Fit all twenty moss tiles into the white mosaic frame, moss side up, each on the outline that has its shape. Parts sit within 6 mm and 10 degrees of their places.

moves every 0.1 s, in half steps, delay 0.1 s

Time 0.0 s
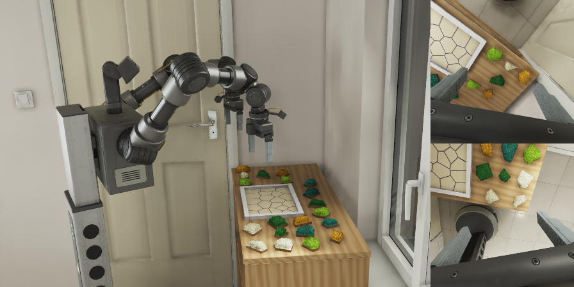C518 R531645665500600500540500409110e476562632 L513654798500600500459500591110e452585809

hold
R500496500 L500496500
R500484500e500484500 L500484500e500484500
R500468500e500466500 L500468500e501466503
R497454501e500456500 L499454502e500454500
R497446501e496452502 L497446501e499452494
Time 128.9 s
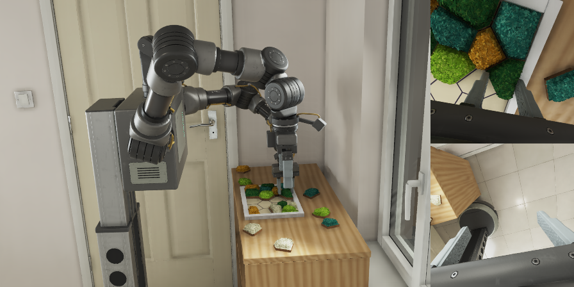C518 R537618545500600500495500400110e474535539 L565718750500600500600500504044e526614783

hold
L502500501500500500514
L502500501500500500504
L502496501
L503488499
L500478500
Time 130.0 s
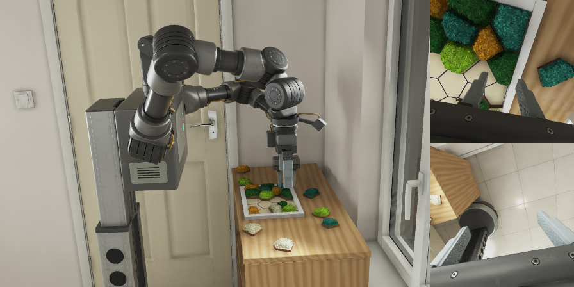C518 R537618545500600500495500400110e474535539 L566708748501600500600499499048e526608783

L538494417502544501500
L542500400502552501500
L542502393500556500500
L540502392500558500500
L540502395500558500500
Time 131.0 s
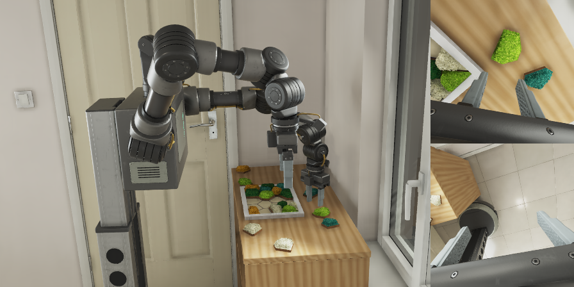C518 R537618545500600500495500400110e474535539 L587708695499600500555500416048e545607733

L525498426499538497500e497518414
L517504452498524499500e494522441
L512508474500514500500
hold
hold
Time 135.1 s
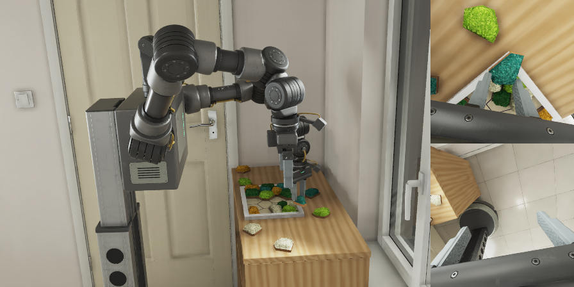C518 R537618545500600500495500400110e473535539 L572707710500600500421500439036e542601751

L438502584500598500500e460508598
L442500577502590501500e458514590
L452502566502576501500e460512575
L465512546499554502500
L478520526499534502500
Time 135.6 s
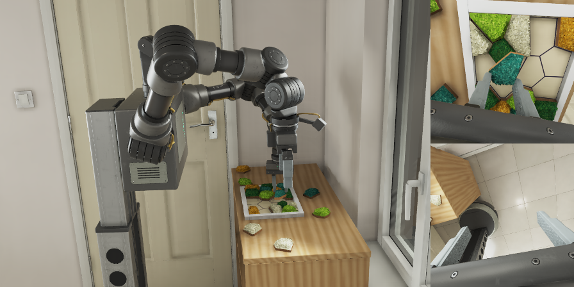C518 R537618545500600500495500400110e474536539 L556708732500600500403500522036e532603775

L489516509502516501500e495516511
hold
hold
L500500500
hold
L500506500
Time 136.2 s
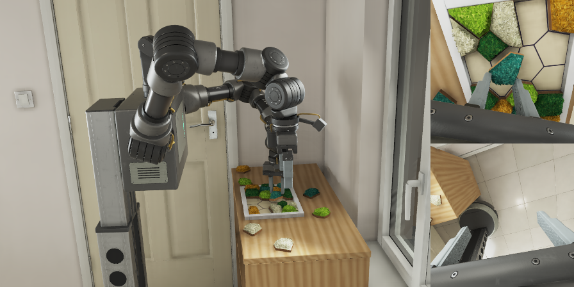C518 R537618545500600500495500400110e474535539 L554711735500600500406500533036e530606778

L501512498
L501518498
L501520498
L499522497
L499518497
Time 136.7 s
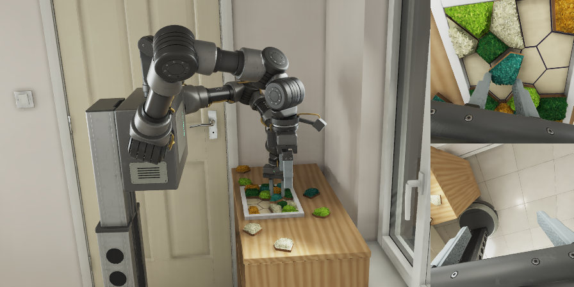C518 R537618545500600500495500400110e474535539 L554713734500600500405500533036e530608777

L499514494
L498510492
L500508493
L501506498
hold
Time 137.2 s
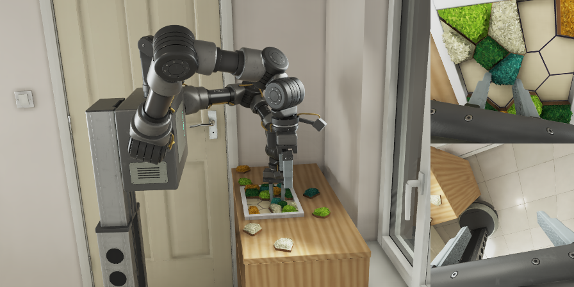C518 R537618545500600500495500400110e474535539 L554718733500600501405499533036e531611776

L498502499
hold
hold
L500500500
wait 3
L500500500500500500514
L500500500500500500504
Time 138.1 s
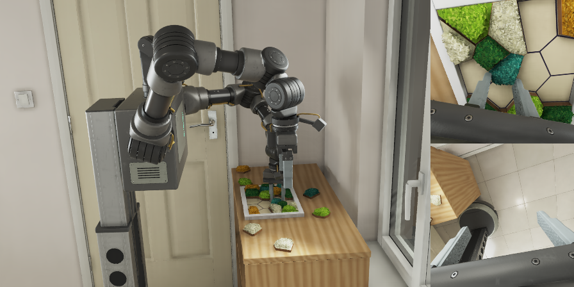C518 R537618545500600500495500400110e474535539 L554718733500600500405500533036e531611776

L500496500
L500488500
L500480500
L499474502
L498468496500502500500
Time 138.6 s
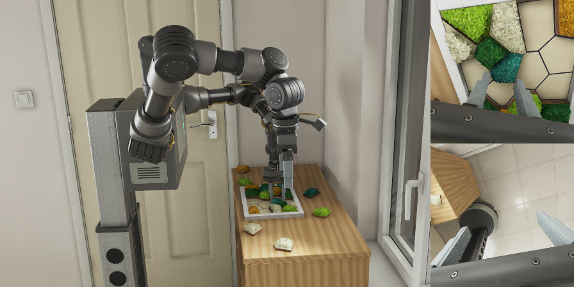C518 R537618545500600500495500400110e474535539 L554716733500600500405500533040e531610776

L499464483500504500500
L498466463500508500500
L496476437500514500500
L494486415500518500500
L492494392500522500500
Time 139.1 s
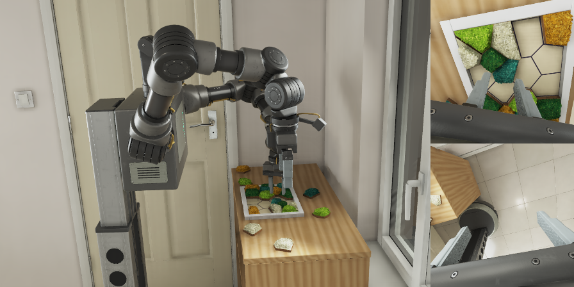C518 R537618545500600500495500400110e474535539 L553708728500600500407500537040e533605772

L492500382500524500500
L496502382500524500500e537504393
L498502386500524500500e529502390
L497500381500524500500e526504388
L495500380500524500500e518504385
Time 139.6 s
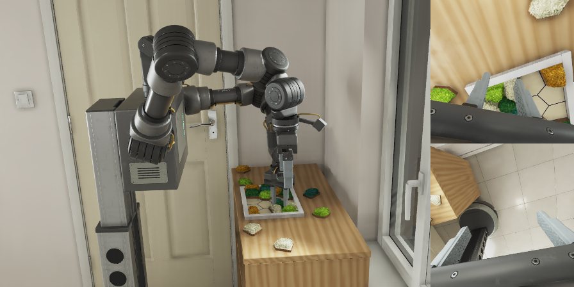C518 R537618545500600500495500400110e474535539 L552707695500600500418500557040e543606746

L493498380500526500500
L492498385500526500500
L491502379497524501500
L493504383498522499500
L494500396498522499500
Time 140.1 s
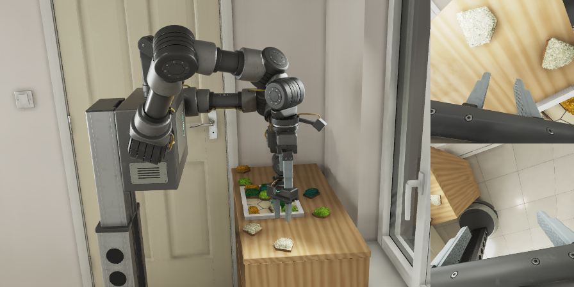C518 R537618545500600500495500400110e474535539 L550707663500600500433499574040e545607716

L494500415500518500500
L497502443500512500500
L500504467498508499500
L500504488
hold
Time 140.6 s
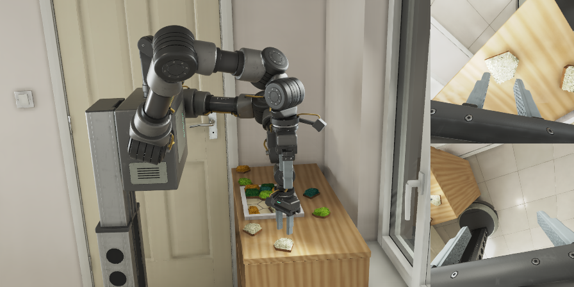C518 R537618544500600500495500400110e474535539 L549708644500600500444499583040e541609696

hold
hold
L500502500500500500533
L503506499
L503514499500498500500
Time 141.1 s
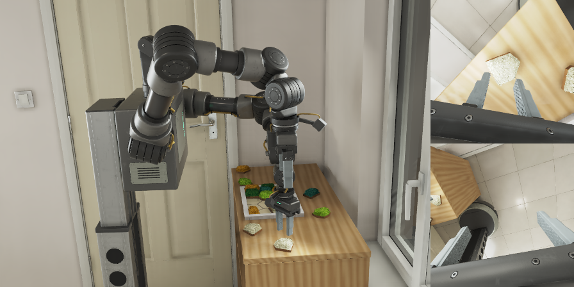C518 R537618545500600500495500400110e474535539 L549709643500600500445500583040e541609696

L501520498
L500526500500498500500
L499530502
L498532503
L501530503
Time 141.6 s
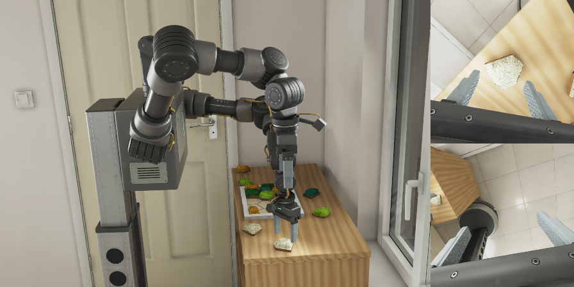C518 R537618545500600500495500400110e474535539 L549714643500600500444500583073e540613695

L502522501
L500516500
hold
L499502502
hold
